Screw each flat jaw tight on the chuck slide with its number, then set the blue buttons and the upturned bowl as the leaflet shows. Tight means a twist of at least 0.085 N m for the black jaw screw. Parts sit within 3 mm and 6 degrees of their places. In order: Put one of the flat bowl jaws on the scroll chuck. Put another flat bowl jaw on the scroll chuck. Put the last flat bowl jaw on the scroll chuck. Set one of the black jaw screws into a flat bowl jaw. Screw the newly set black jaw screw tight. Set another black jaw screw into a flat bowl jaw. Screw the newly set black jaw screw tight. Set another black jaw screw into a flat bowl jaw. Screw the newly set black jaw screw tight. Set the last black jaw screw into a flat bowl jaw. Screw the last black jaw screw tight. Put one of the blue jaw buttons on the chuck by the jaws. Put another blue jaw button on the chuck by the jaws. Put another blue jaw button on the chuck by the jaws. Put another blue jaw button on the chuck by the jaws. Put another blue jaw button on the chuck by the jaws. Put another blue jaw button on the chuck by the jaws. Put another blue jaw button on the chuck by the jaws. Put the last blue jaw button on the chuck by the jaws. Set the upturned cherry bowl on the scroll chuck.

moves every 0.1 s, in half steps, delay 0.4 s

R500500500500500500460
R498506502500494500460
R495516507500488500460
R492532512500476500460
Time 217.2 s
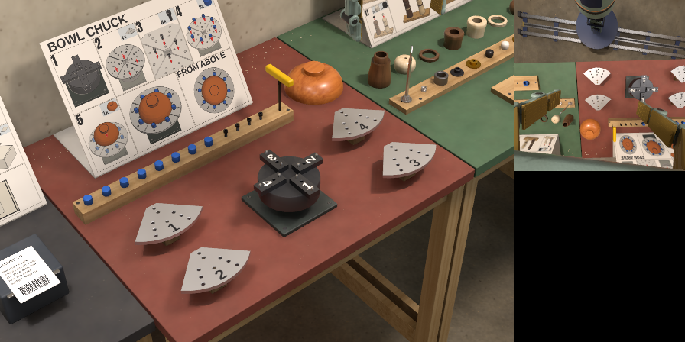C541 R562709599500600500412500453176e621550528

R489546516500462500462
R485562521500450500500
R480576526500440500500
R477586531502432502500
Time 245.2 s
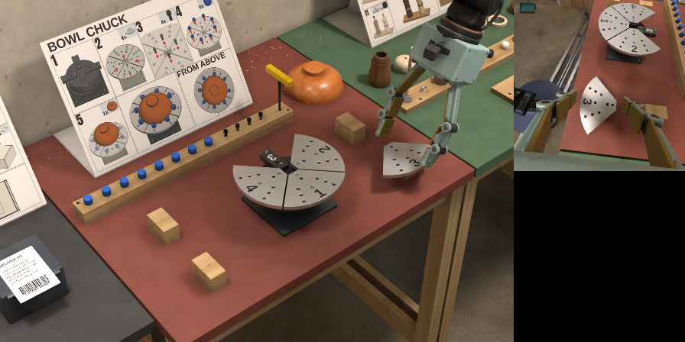C541 R573776591463588471439500579114e612586593

R500500500
hold
hold
R498498500
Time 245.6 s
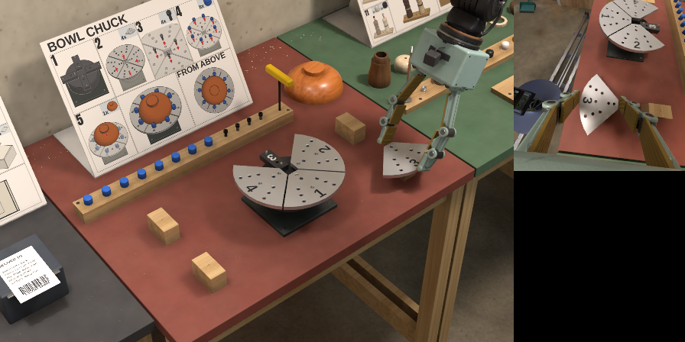C541 R573778591463588471439500579096e612588595

R498484502500498500500
R496468501500494500500
R486454499500480500500
R471450495500464500500
R456456494500446498500
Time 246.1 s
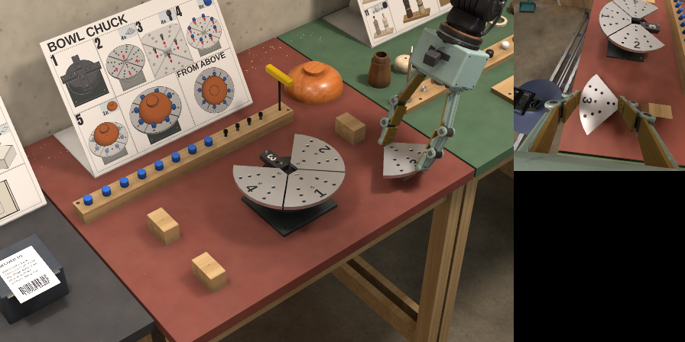C541 R573778591463588471438500579095e612587594

R448464493500432500500
R444474492498426500500
R443480490498426500500
R441486490498426500500
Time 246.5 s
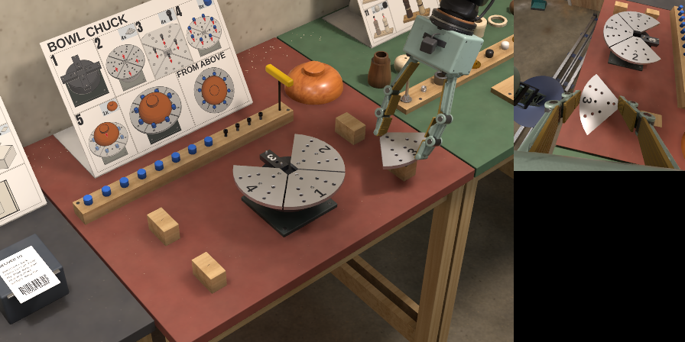C541 R569769591469588465425500566095e608581586

R441488490500426500500
R441492490500426500500
R441492488500426502500
R441492488500428502500
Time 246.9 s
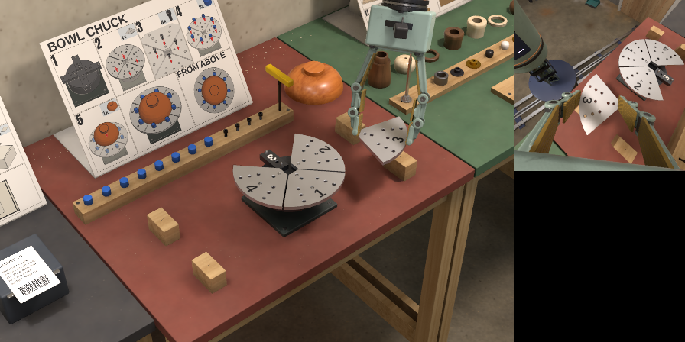C541 R557763589492588454402500518095e591585581

R441490488500428500500
R441492490500428500500
R441494490500426500500
R443498490500426500500
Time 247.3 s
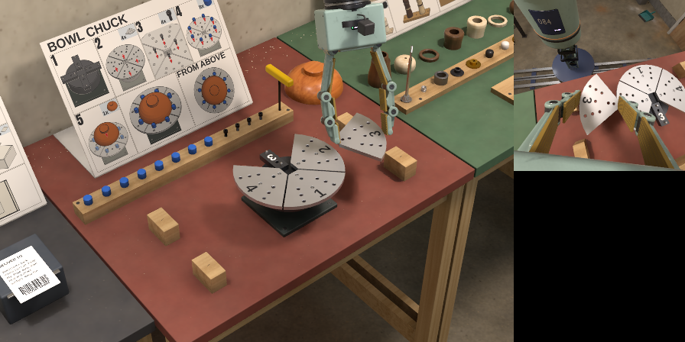C541 R544761587517588456407500464095e573590573

R441500490502426500500
R442500492502426502500
R442498492502426502500
R442500492502426502500
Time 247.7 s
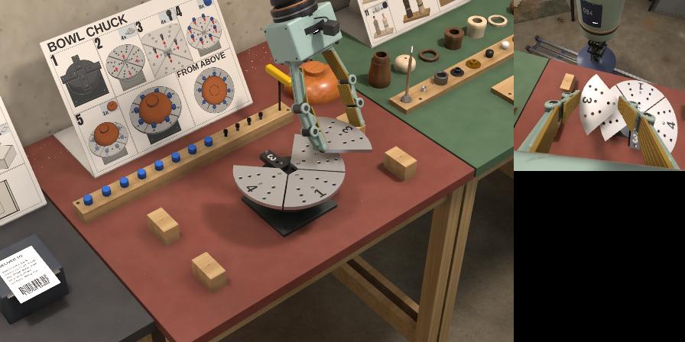C541 R532759585538588470439500421095e557594562

R442504492502426502500
R442506492502426502500
R442508492500428502500
R448510491500436502500
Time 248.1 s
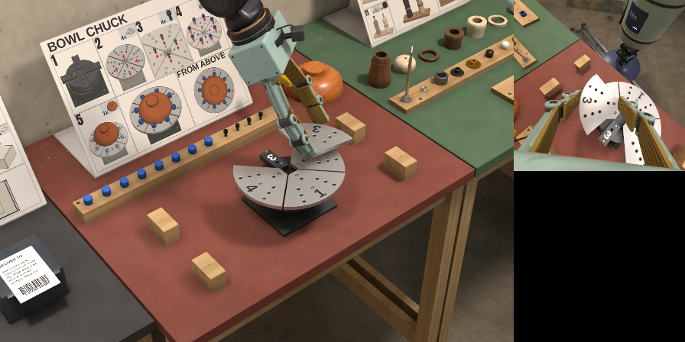C541 R519759583548588494488500401095e546596548

R458512491500446502500
R471512495500462502500
R481512497501478504500
R492508499500490502500
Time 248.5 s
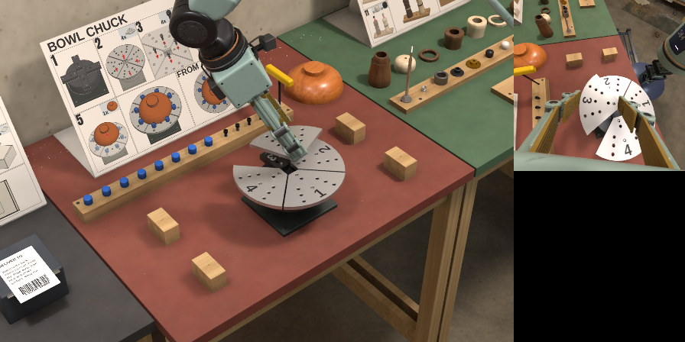C541 R507761581544588518540499408095e540596535

hold
hold
hold
R500500500
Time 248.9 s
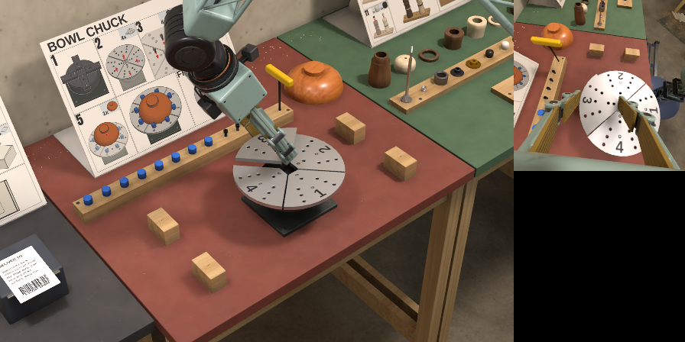C541 R501763580538588529561500421095e538596531

hold
hold
R500502500
R498504498498500502500
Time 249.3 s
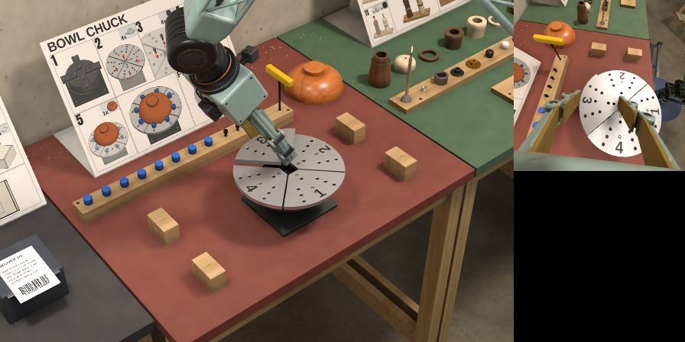C541 R501763580538588529561500421095e538596531

R496506499
R496506501
R498508500
R500508500
R500508500
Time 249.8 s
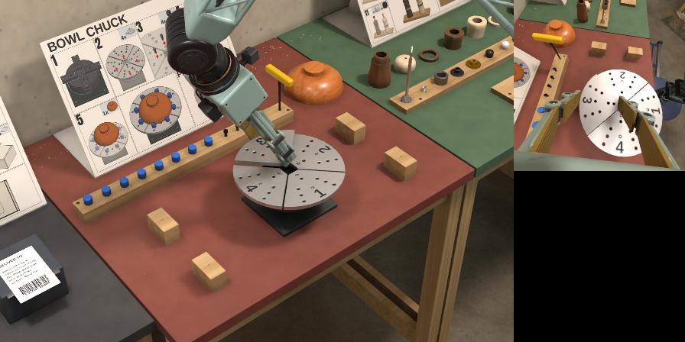C541 R501764580537588529561500421095e538596531

R500508500
R500508500
hold
hold
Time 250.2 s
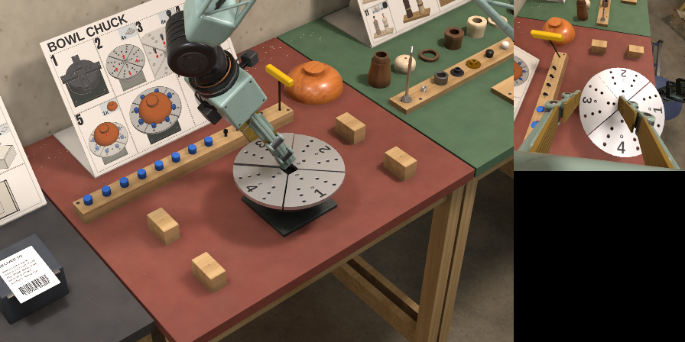C541 R501766580537588529561500421095e537598532

R500500500
hold
hold
hold
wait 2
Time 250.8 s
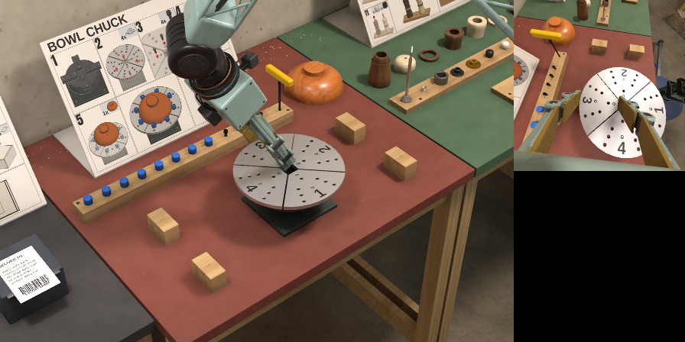C541 R501766580537588529561500421095e537598532

hold
hold
R500500500500500500514
R500500500500500500510
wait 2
R500498500
R500488502
R499478506
R498474525497500505500
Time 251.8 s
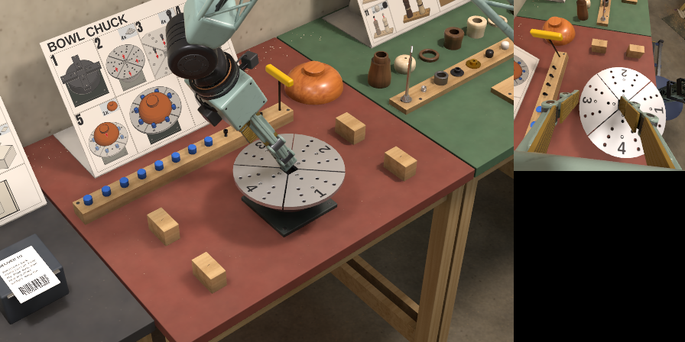C541 R501766580537588529561500421105e537598532

R498480547492500512460
R498486580485500519460
R494492601482500524460
R490500617480500526500
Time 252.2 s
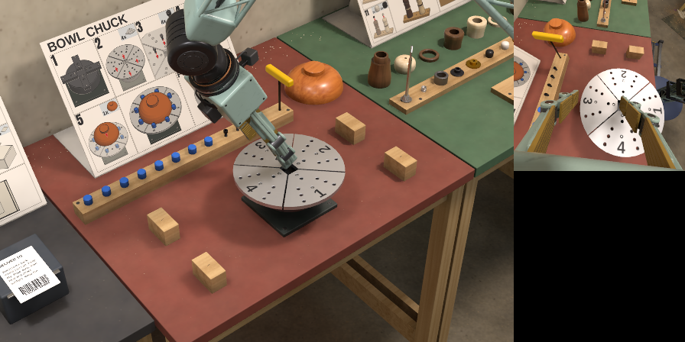C541 R500763581536589529561501421105e540595532

R489512622481500528460
R493524621481500530460
R494534617483500529460
R495546598486500525469
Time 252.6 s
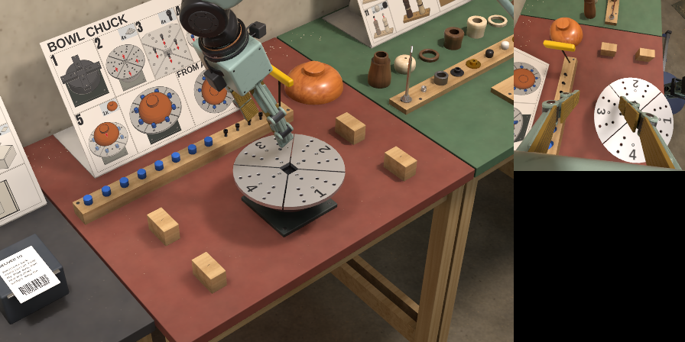C541 R499761598525595519561499421088e549593548

R493556576489500520500
R496552543495500515500
R499538518
R498518502
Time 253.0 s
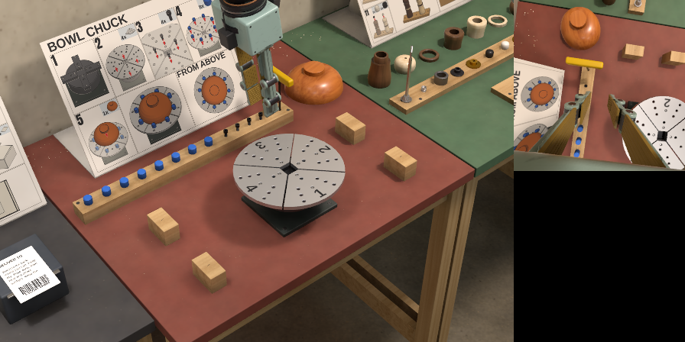C541 R498766622508600504561498421031e556600569

hold
R500500500
hold
R500502500
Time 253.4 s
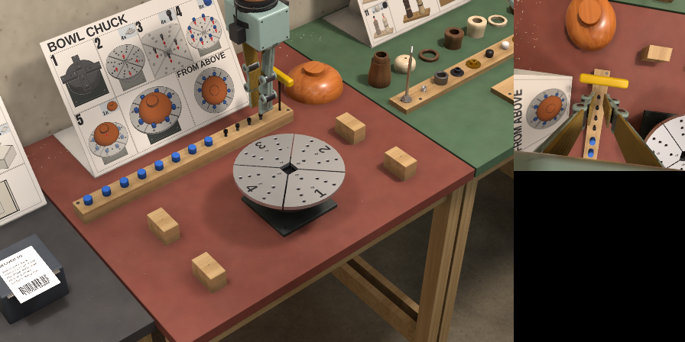C541 R497775630501600499561499421021e557606576

hold
hold
R500510498
R502518498
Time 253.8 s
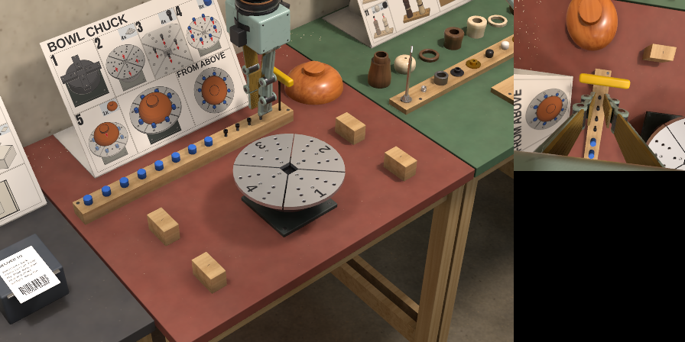C541 R497775630500600500561500421021e557605576

R500522500
R500516500500500500479
R498510500
hold
hold
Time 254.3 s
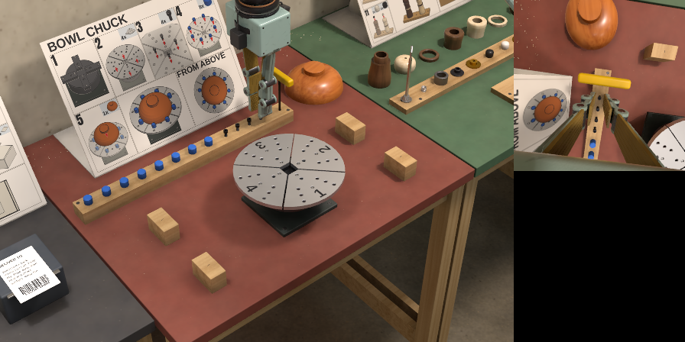C541 R497778630500600500561500421021e556607577

hold
hold
R500498500
R502482500
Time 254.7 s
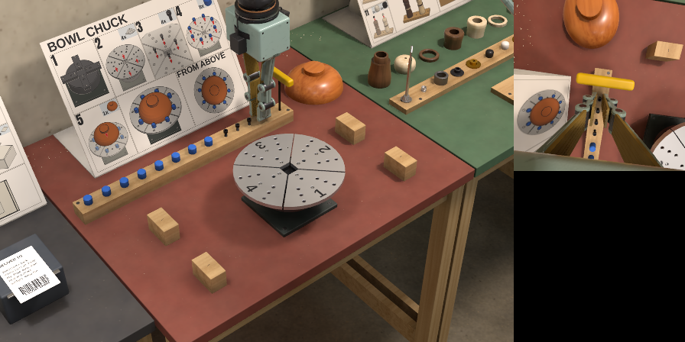C541 R497780630500600500561500421009e555608577

R501464496500496500500
R505446481500486500500
R509438460500472500500
R518436432500452498500
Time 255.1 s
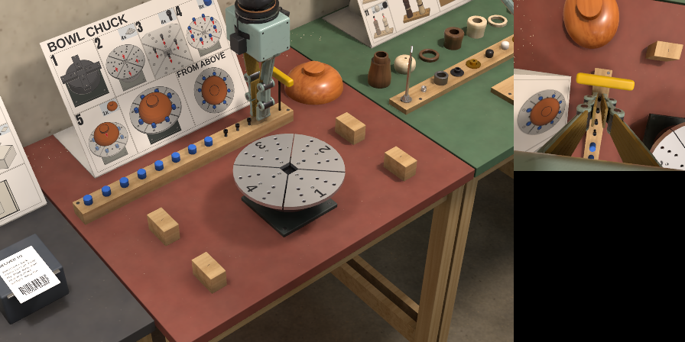C541 R497779630500600500561500421009e556607577

R527442410498436498500
R529456399497426496500
R528466397497422496500
R526476396497422496500
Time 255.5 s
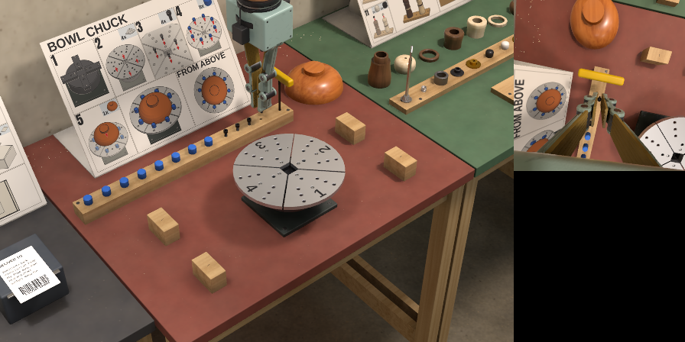C541 R498768624499600501572502431009e561596569

R526480396495422497500
R528488393495422497500
R528492395495422497500
R526500396495422497500
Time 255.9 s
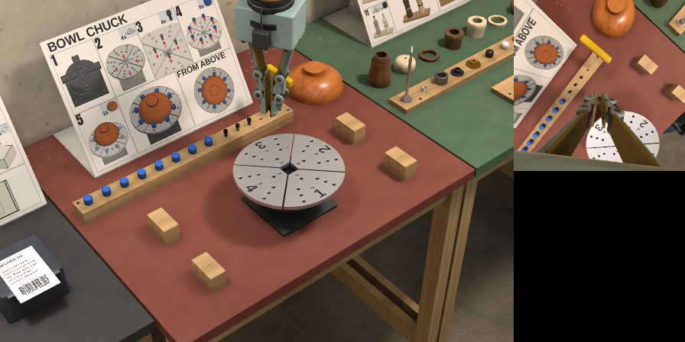C541 R504759603499600503598502478009e566583554

R525504400495426497500
R521510413495436497500
R518512430496448499500
R512516451496464499500
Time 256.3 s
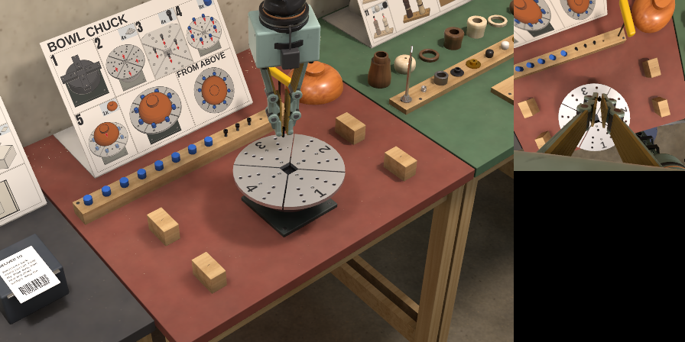C541 R510756581499600502594501534009e569575542

R509516470496480499500
R504512487498490498500
hold
hold
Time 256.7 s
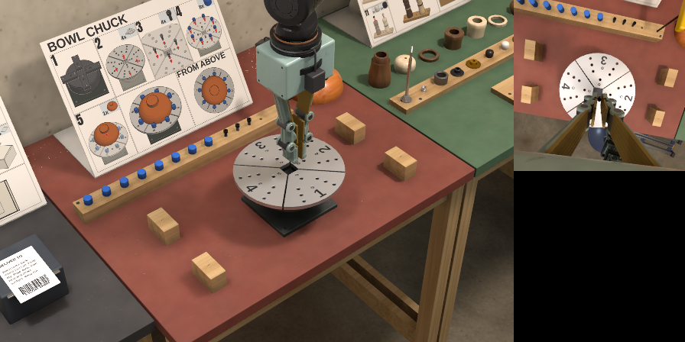C541 R515758564499600501571500571009e568573535

hold
hold
hold
hold
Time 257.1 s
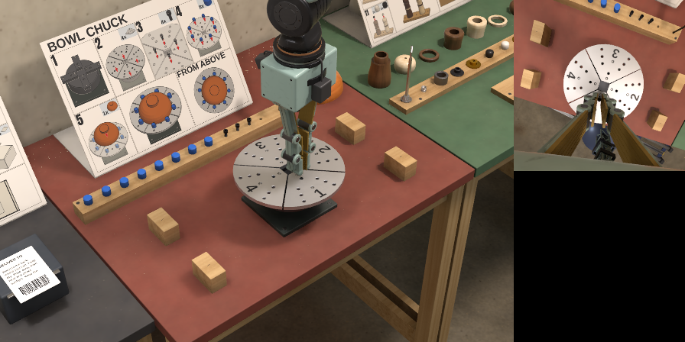C541 R516760562500600500566500575009e567574534

R502500498
R503502495
R503502495
R505504493
R505504495
R502508498
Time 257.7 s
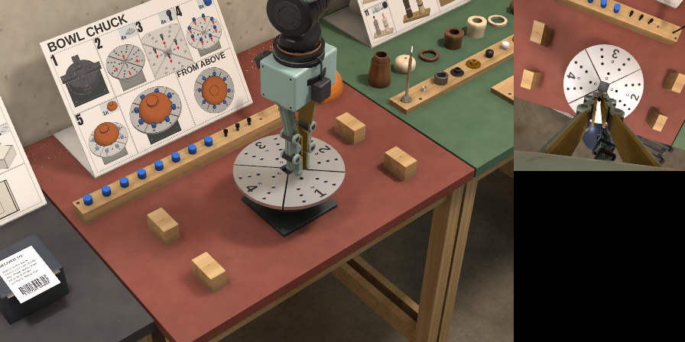C541 R516760561500600500566500575009e567573534

R500510498
R500512500
R500498500
hold
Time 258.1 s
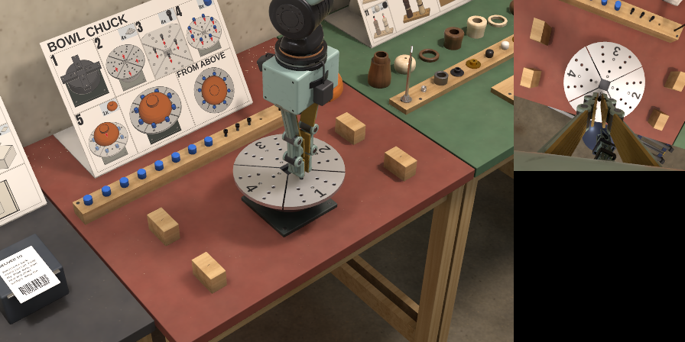C541 R517761560499600501566500575009e567574534

hold
hold
hold
hold
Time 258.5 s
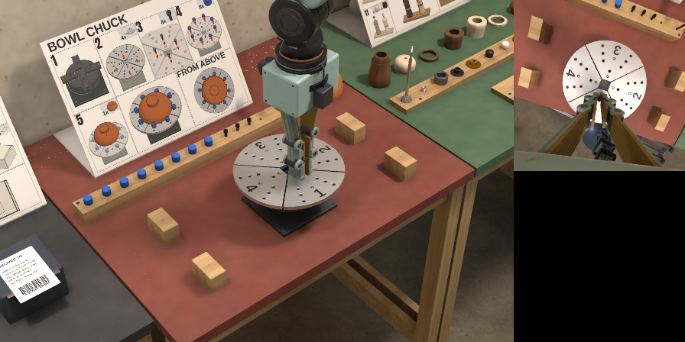C541 R517762560500600500566500575009e566574534

R500494502
R498490502
R495490505
R492496510
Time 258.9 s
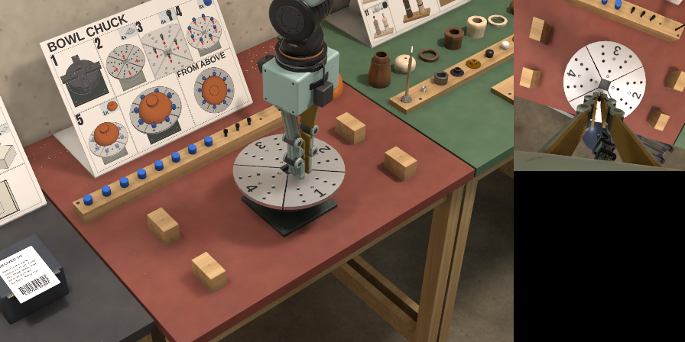C541 R517761560500600500566500575009e566574534

R493498507
hold
R500500500
hold
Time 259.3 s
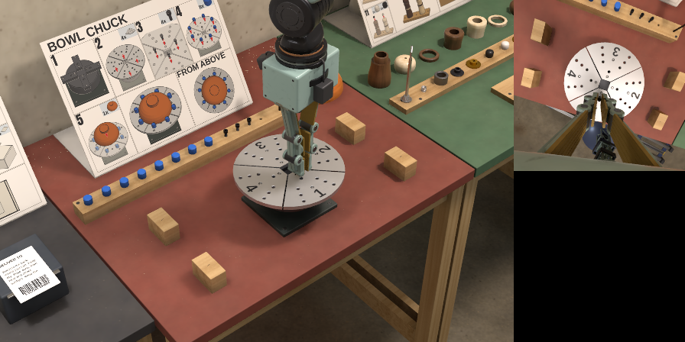C541 R516760561500600500566500575009e567573534

hold
hold
hold
R500500498
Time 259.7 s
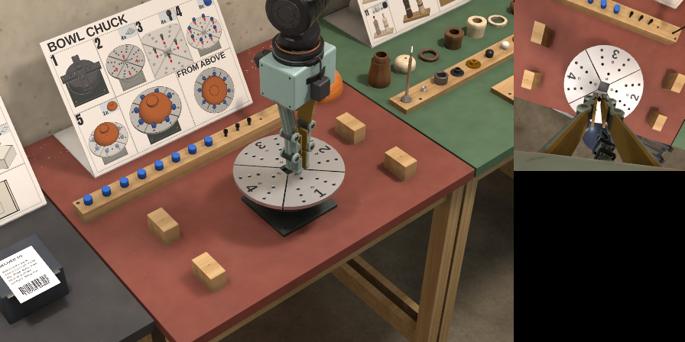C541 R516760562500600500566500575009e567573534

R503502495
R507504493
R509504492
R505506495
R504508497
R502510498
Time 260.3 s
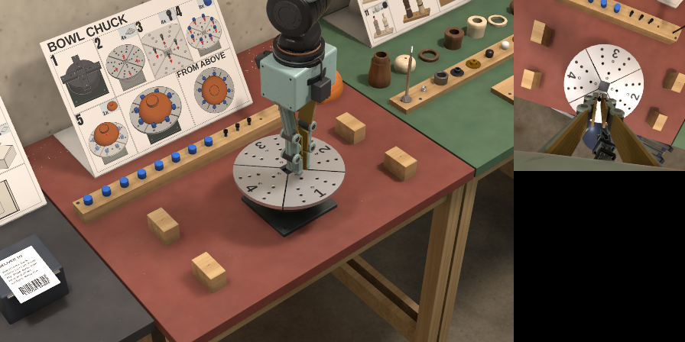C541 R516760561500600500566500575009e567573534

R502510498
R500512500
R500512500
R500510500
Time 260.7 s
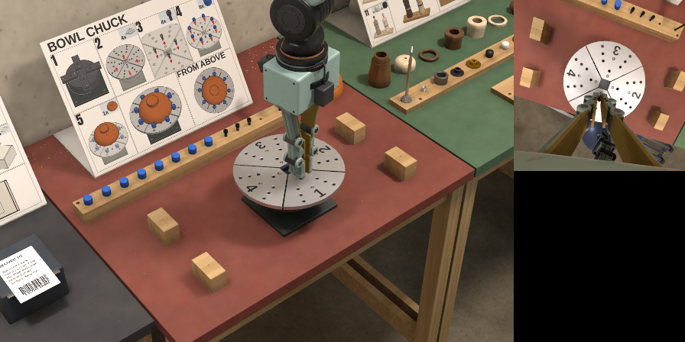C541 R517762560500600500566500575009e566574534

R502508500
R500508500
R504500501500500500500
R505500503
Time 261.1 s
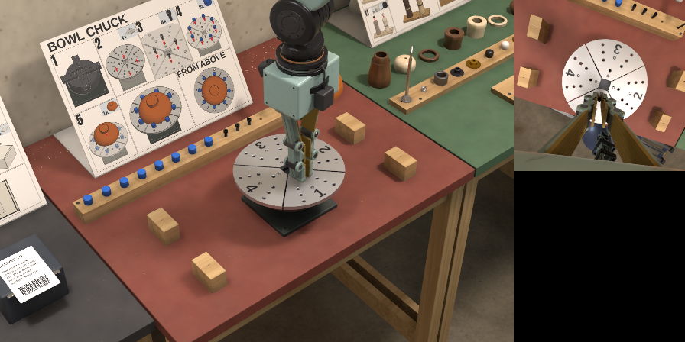C541 R517764560500600500566500575009e565575535

hold
hold
hold
R500502500500502500507
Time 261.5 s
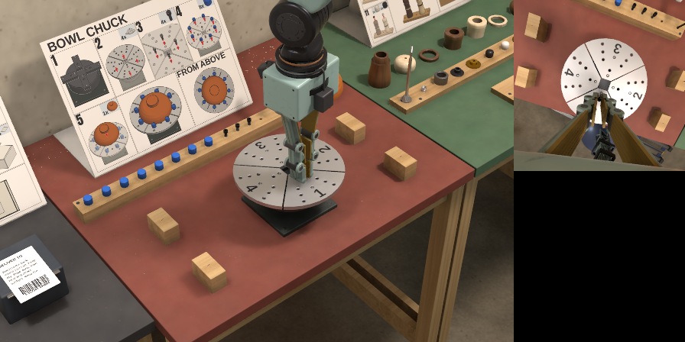C541 R518764560500600501566499575008e565575535

R500502500500510500500
R500502500500536500500
R500500500500566500500
R500500500502580500500
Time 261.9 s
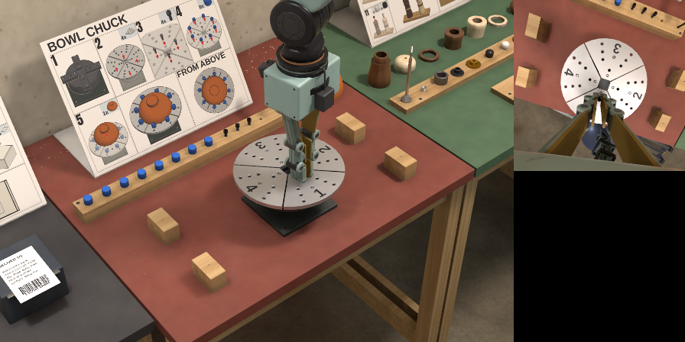C541 R518764560500600501566499575008e565575535

R500500500502582500500
R500500500500582500500
R500502502498582500500
R500502502500584500500
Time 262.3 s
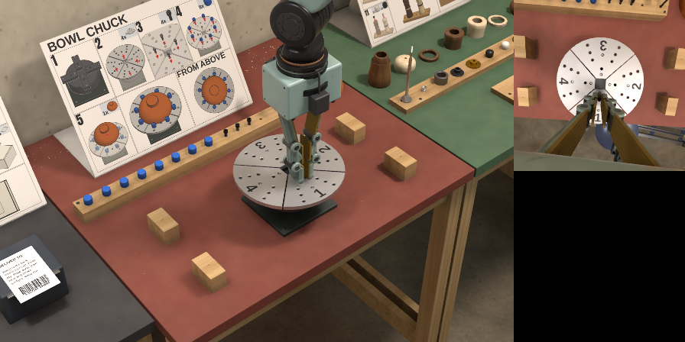C541 R517765560500600501590499543009e564575535

R500500502504584499500
R500500500504582499500
R500500500500582502500
R500500502498584502500
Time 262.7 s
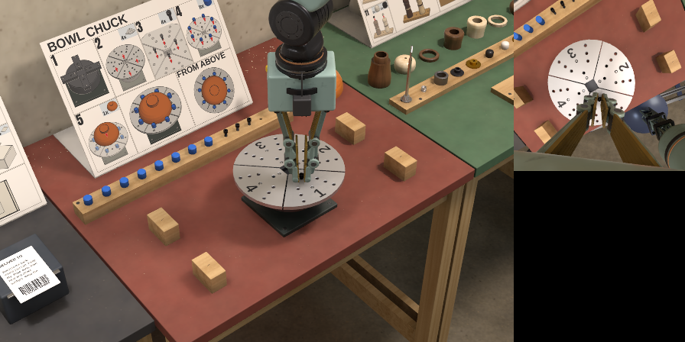C541 R517765560501600500599499483009e564576536

R502500502500582500500
R502500502502582498500
R502500500502584500500
R502500500502584502500
